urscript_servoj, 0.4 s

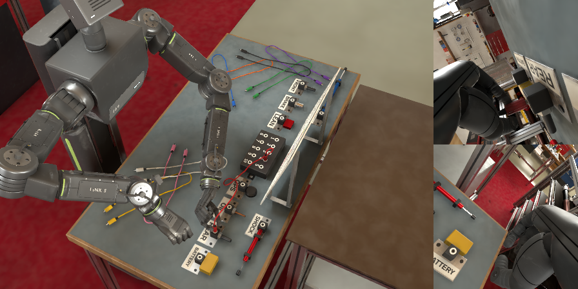R joints -36 118 17 122 60 -38 69, 491 -315 197, 0 0 -100, 100 0 0, 5, tips 15 26 91, 15 52 92, 5 37 62, -8 34 56, -18 32 50. L joints 51 11 -89 76 -13 -2 -7, 525 -175 53, 82 -45 -36, 47 88 -4, 6, tips 9 -26 103, 13 -53 105, 6 -37 55, -8 -34 50, -18 -33 45. Torso joints 702. Base. Camera 908 -806 1381, -31 54 -78, 88 46 -3
servoj([-0.6212, 2.0669, 0.3043, 2.1226, 1.0398, -0.6712, 1.2119]) # right
rq_move(238) # right
set_thumb([0.015, 0.026, 0.091]) # right
set_index([0.015, 0.052, 0.092]) # right
set_middle([0.005, 0.037, 0.062]) # right
set_ring([-0.008, 0.034, 0.056]) # right
set_little([-0.018, 0.032, 0.050]) # right
servoj([0.8966, 0.1944, -1.5521, 1.3321, -0.2317, -0.0368, -0.1285]) # left
rq_move(236) # left
set_thumb([0.009, -0.026, 0.103]) # left
set_index([0.013, -0.053, 0.105]) # left
set_middle([0.006, -0.037, 0.055]) # left
set_ring([-0.008, -0.034, 0.050]) # left
set_little([-0.018, -0.033, 0.045]) # left
set_torso([0.702])
set_base([0.000, 0.000, 0.0000])

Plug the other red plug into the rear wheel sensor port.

rq_move(239) # right
set_index([0.015, 0.053, 0.091]) # right
set_ring([-0.009, 0.034, 0.055]) # right
servoj([0.9305, 0.2060, -1.5733, 1.3705, -0.2125, -0.0629, -0.1123]) # left
rq_move(238) # left
set_index([0.012, -0.053, 0.105]) # left
set_middle([0.005, -0.037, 0.056]) # left
set_base([0.000, 0.000, -0.0003])
